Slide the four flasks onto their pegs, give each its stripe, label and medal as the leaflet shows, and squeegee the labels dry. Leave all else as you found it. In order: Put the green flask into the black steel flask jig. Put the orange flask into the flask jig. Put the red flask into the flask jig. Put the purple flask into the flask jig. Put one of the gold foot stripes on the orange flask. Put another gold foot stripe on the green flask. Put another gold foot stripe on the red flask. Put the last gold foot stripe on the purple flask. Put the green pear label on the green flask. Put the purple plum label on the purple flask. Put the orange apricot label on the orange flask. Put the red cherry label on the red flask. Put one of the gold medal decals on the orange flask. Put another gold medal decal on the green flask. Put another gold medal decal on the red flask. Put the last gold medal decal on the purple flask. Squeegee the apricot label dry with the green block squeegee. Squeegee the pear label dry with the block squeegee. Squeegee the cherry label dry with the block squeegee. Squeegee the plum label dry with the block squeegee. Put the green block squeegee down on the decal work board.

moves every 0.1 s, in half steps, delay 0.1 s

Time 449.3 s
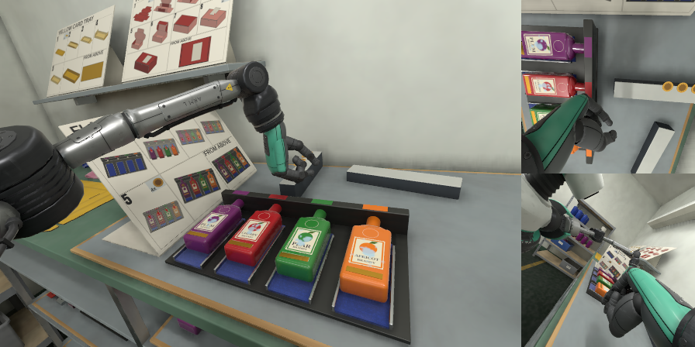C522 R573547275449582526427443537000t521544580i518547624m506544575r490540567l478539560e618546177 L521552372583552522550414513001t515465624i516441625m507456574r490460566l479461559e432519310 E529507

B513512500
B513512500
B508506500
hold
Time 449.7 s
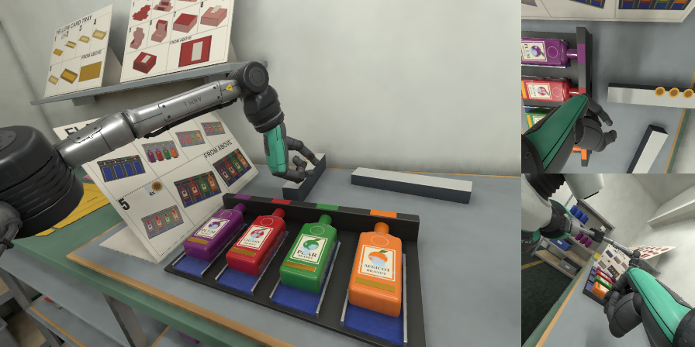C522 R573547274449582525427443538000t521544580i518547624m506544575r490540567l478539560e618546176 L521552372583551522550414513001t515465624i516441625m507456574r490460566l479461559e433519309 E529507

B500501500
B501502500
B503502500
B504503501
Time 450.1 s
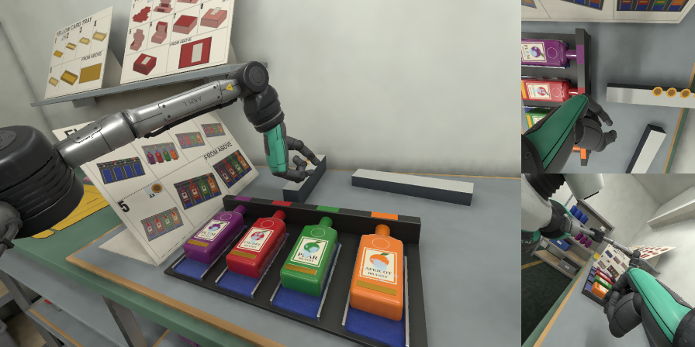C522 R573547275449582526427443537000t521544580i518547624m506544575r490540567l478539560e618546178 L521551373583551522550414513001t515465624i516441625m507456574r490460566l479461559e432519311 E529507

L502500500 B504504500
B505504500
B505504500
B506505500
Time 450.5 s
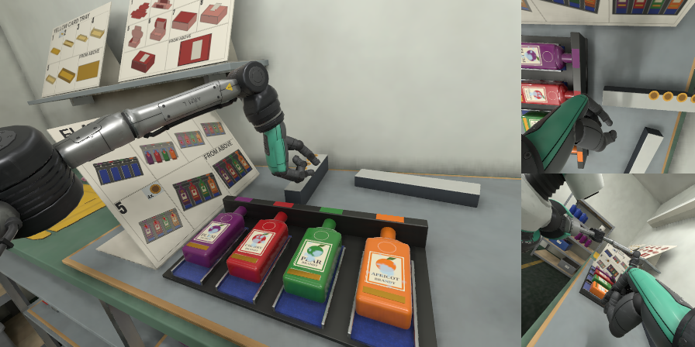C522 R573547275449582526427443537000t521544580i518547624m506544575r490540567l478539560e618546177 L521552372583551522550414513001t515465624i516441625m507456574r490460566l479461559e432519310 E529507

B506506500
B507506500
B507506500
B508506500
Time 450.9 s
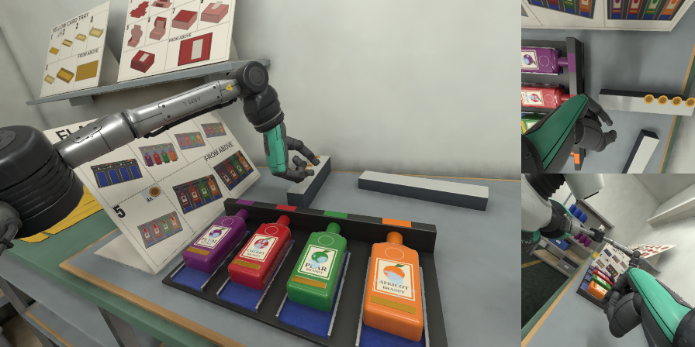C522 R573547274449582526427443537000t521544580i518547624m506544575r490540567l478539560e618546177 L521552372583551522550414513001t515465624i516441625m507456574r490460566l479461559e432519310 E529507

B508507500
B508507500
B508507500
B508507500
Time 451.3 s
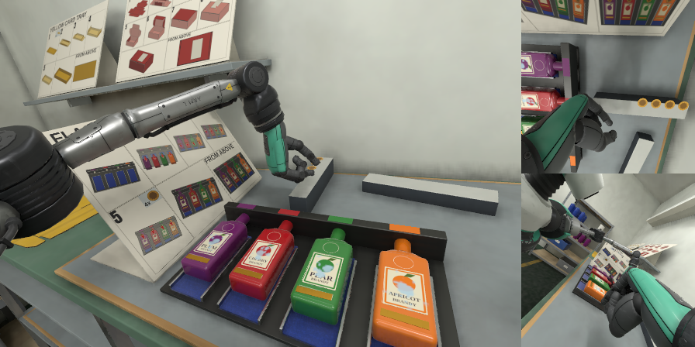C522 R573547274449582526427443537000t521544580i518547624m506544575r490540567l478539560e618546177 L521552372583551522550414513001t515465624i516441625m507456574r490460566l479461559e432519310 E529507

B508507500
B508507500
B508506500
B508506500
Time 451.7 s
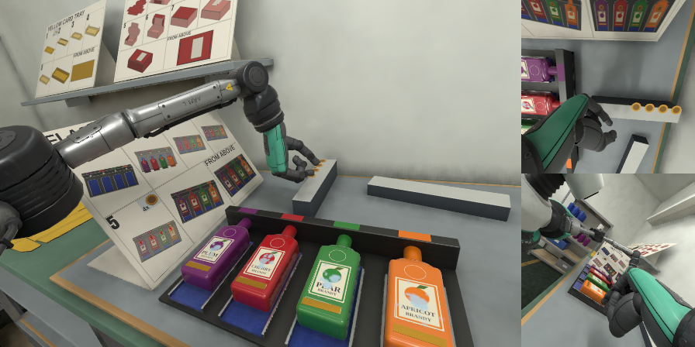C522 R573547275449582526427443537000t521544580i518547624m506544575r490540567l478539560e618546177 L521552372583551522550414513001t515465624i516441625m507456574r490460566l479461559e432519310 E529507

B507506500
B506506500
B506505500
B506505500
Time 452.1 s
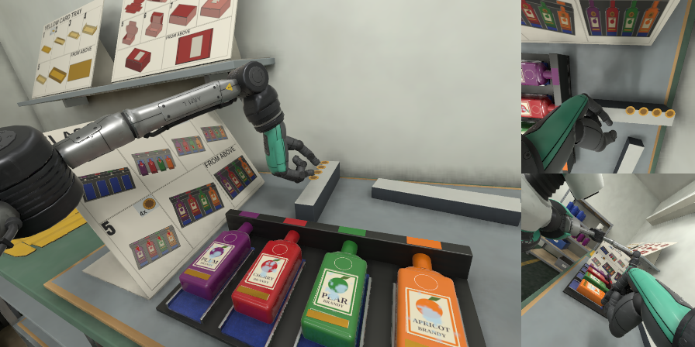C522 R573547274449582526427443537000t521544580i518547624m506544575r490540567l478539560e618546177 L521552372583551522550414513001t515465624i516441625m507456574r490460566l479461559e432519310 E529507

B505504500
B504503500
B503503500
B503503500
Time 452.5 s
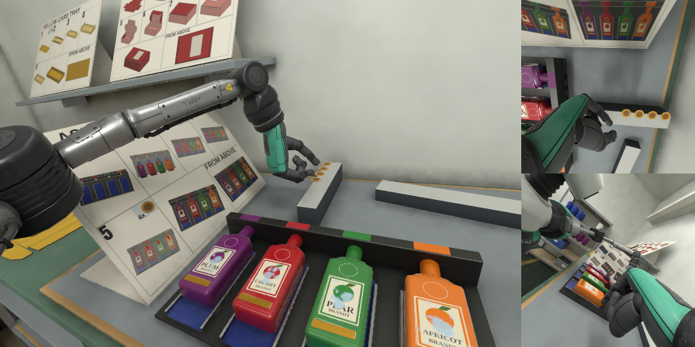C522 R573547274449582526427443537000t521544580i518547624m506544575r490540567l478539560e618546177 L521552372583551522550414513001t515465624i516441625m507456574r490460566l479461559e432519310 E529507

hold
hold
B501501500
hold
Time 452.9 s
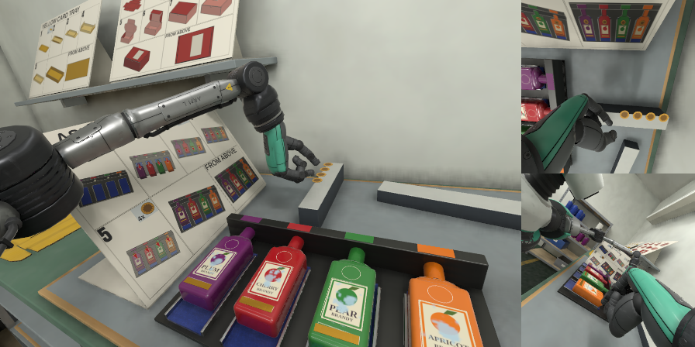C522 R573547274449582526427443537000t521544580i518547624m506544575r490540567l478539560e618546177 L521552372583551522550414513001t515465624i516441625m507456574r490460566l479461559e432519309 E529507

hold
R500500500 B501501500
hold
B502502500
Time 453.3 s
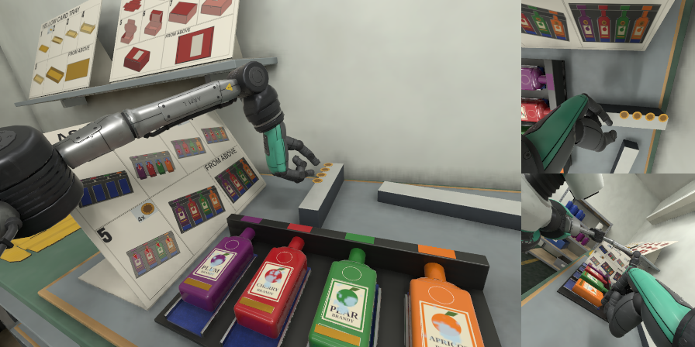C522 R573547274449582526427443537000t521544580i518547624m506544575r490540567l478539560e618546177 L521552372583551522550414513001t515465624i516441625m507456574r490460566l479461559e432519310 E529507

B503502501
B503502500
B503503500
B504503500
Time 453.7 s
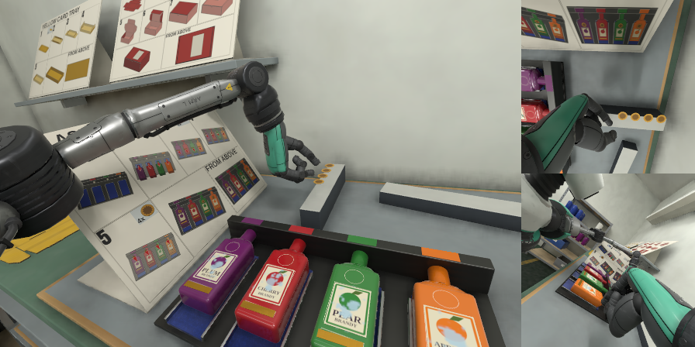C522 R573547274449582526427443537000t521544580i518547624m506544575r490540567l478539560e618546177 L521552372583551522550414513001t515465624i516441625m507456574r490460566l479461559e432519310 E529507

B504503500
B504503500
B504504500
B504504500
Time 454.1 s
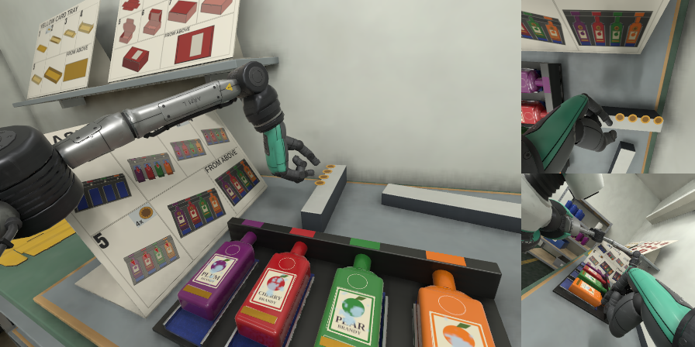C522 R573547274449582526427443537000t521544580i518547624m506544575r490540567l478539560e618546177 L521552372583551522550414513001t515465624i516441625m507456574r490460566l479461559e432519310 E529507

B504503500
B504503500
B503503500
B503503500
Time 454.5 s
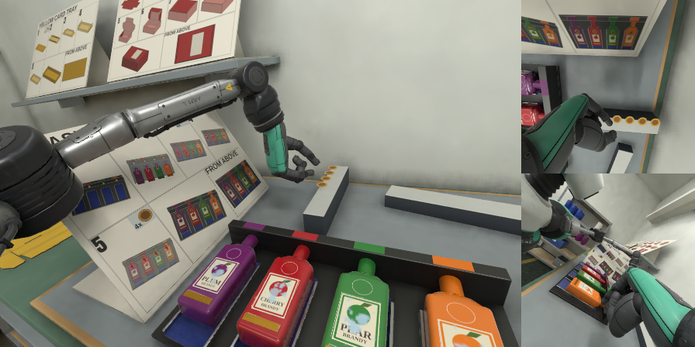C522 R573547274449582526427443537000t521544580i518547624m506544575r490540567l478539560e618546177 L521552372583551522550414513001t515465624i516441625m507456574r490460566l479461559e432519310 E529507

B503503500
B503503500
B503502500
B503502500
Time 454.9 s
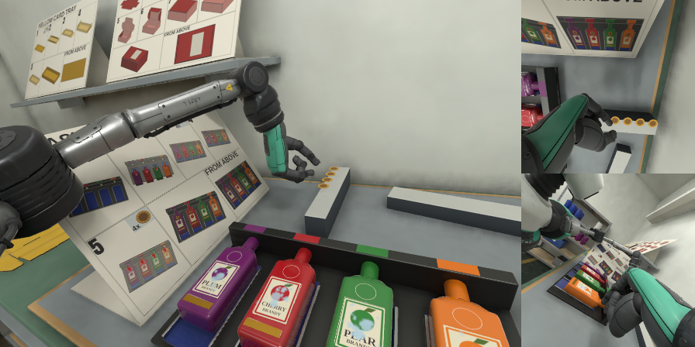C522 R573547275449582526427443537000t521544580i518547624m506544575r490540567l478539560e618546177 L521552372583551522550414513001t515465624i516441625m507456574r490460566l479461559e432519310 E529507

hold
B501501500
hold
hold
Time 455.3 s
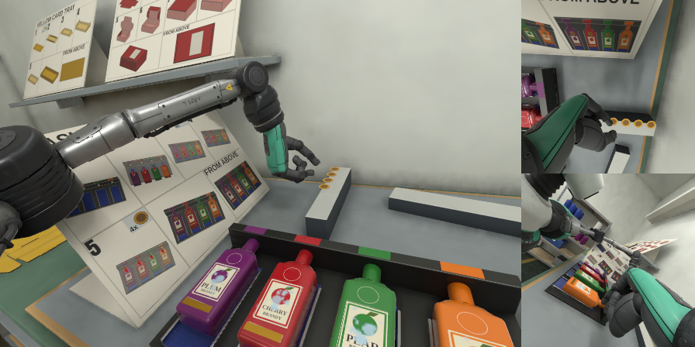C522 R573547274449582526427443537000t521544580i518547624m506544575r490540567l478539560e618546177 L521552372583551522550414513001t515465624i516441625m507456574r490460566l479461559e432519310 E529507

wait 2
L498500502
L496500506 B498498500
L496500510 B496496500
L494498512 B495494500
